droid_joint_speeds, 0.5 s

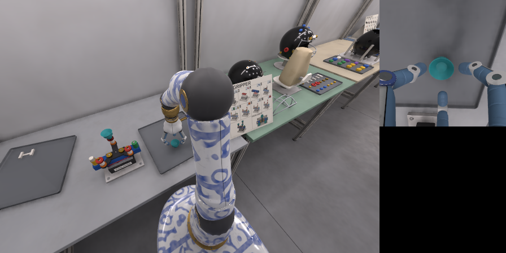R joints 13 15 6 117 -2 49 -161, 444 -48 69, -1 0 -100, -91 42 1, 58, tips 0 -37 146, 32 18 147, -32 18 147. Torso joints 513. Base. Head -30 47. Camera 9 111 657, 59 -34 -73, -50 -87 0

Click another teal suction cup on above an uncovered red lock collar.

[0.00, 0.03, 0.00, 0.01, -0.01, -0.04, 0.00, 0.59, 0.000, 0.000, 0.000, 0.000, 0.000, 0.000, 0.000, 0.000, 0.000, 0.000, 0.000, 0.000, 0.000, 0.00, 0.00]
